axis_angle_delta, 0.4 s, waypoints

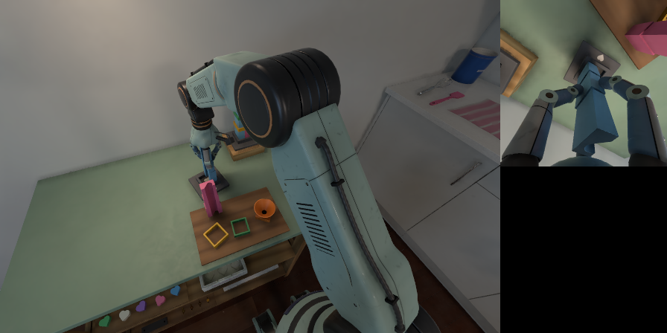R 554 125 133, 0 1 -100, -25 97 1, 35, tips 0 -9 146, 30 17 147, -29 17 146. Base. Camera 43 180 667, 60 -25 -76, -38 -92 0

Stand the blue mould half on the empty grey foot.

position: 0.0 0.0 -0.9; rotation: -0.92 0.26 0.30 0.6; gripper: 2.1; thumb: 0.1 0.2 -0.1; index: -1.0 -0.2 -0.2; middle: 0.8 -0.3 -0.1
base: 0.0 -0.1 0.0
